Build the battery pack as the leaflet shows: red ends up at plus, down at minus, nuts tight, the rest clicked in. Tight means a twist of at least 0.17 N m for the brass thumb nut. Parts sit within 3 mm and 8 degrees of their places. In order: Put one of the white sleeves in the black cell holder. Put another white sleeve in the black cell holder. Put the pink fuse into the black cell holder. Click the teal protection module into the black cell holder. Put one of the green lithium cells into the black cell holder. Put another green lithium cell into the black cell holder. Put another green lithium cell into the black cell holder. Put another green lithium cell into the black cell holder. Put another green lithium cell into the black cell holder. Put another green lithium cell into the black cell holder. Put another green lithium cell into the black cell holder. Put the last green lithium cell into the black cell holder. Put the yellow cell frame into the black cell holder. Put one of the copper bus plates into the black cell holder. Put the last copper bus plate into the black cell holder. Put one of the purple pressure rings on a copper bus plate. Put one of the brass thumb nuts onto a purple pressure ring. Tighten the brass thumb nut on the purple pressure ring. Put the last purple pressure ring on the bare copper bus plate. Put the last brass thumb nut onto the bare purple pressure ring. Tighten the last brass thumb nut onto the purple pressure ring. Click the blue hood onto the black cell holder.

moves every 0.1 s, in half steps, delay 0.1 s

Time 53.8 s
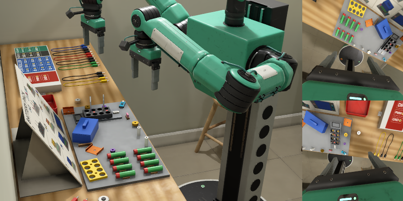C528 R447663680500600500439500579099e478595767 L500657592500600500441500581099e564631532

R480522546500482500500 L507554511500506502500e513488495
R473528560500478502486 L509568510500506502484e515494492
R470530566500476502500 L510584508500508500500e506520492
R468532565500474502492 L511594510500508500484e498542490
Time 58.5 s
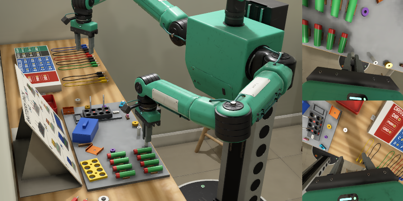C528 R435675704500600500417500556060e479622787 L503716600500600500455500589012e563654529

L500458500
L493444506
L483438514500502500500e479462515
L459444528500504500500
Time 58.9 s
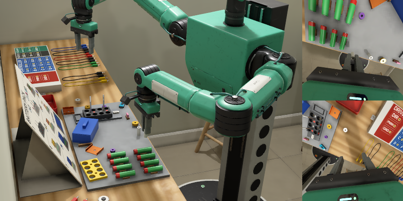C528 R435675704500600500417500556060e479622787 L502707601500600500455500590012e563650530

L436458542500506500500
L423468549500506500500
L421470549499506502500
L423474549499506502500
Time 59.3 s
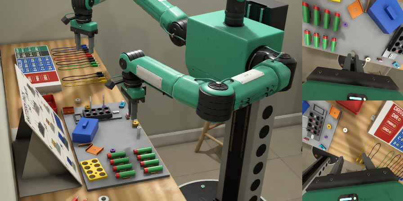C528 R435675704500600500417500556060e479622787 L487698609501600500459500591012e551644539

L425476550500506502500
L423474551500506502500
L421474549500506502500
L421476547500506502500
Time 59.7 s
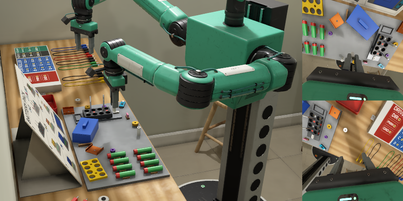C528 R435675704500600500417500556060e479622787 L470693620501600500463500593012e538641553

L421478549500506502500
L429480558499506502500
L439482565499504504500
L458488567
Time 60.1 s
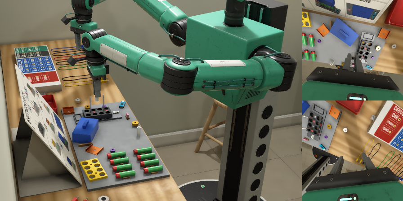C528 R435675704500600500417500556060e479621787 L454689632501600500467501595012e527640571

L474496564500502502500
L485504549
L489510533
L496514517
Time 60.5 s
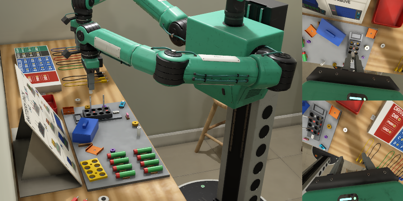C528 R435675704500600500417500556060e479621787 L448689644500600500468500595012e521639585

L501514506
L502508500
hold
hold
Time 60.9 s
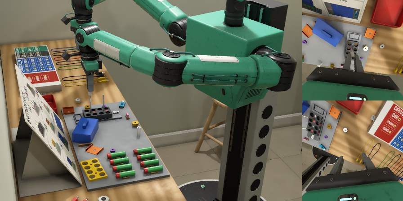C528 R435675704500600500417500556060e479621787 L447691646500600500468500595012e520641587

hold
L504498499
L506500499
L506504499
L504506499
L502504500
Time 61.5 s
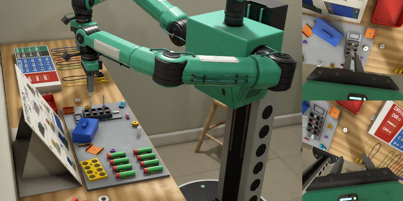C528 R435675704500600500417500556060e479621787 L448692646500600500468500595012e520641587

L502504500
L504504501
L504504499
L502506500
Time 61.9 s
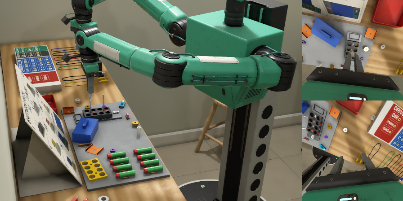C528 R435675704500600500417500556060e479621787 L447693646500600500468500595012e520642587

L502506500
L504506501
L504508499
L502512500
